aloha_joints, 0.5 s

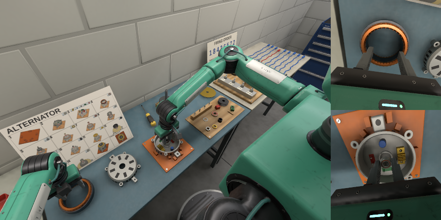R joints 96 2 -108 99 -86 72 90, 459 107 48, 0 -1 -100, -9 100 -1, 24. L joints 94 85 -103 106 -93 81 25, 473 540 62, 0 0 -100, 7 -100 0, 56. Torso joints 643. Base. Camera 112 369 700, 57 -41 -71, -58 -82 1
[1.636, 1.492, -1.804, 1.850, -1.617, 1.409, 0.433, 0.51, 1.679, 0.039, -1.881, 1.729, -1.507, 1.257, 1.575, 0.22, 0.643, 0.000, 0.000, 0.000]

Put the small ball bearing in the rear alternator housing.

[1.635, 1.490, -1.804, 1.848, -1.616, 1.409, 0.433, 0.51, 1.643, 0.030, -1.910, 1.713, -1.544, 1.230, 1.577, 0.00, 0.643, 0.000, 0.000, 0.000]
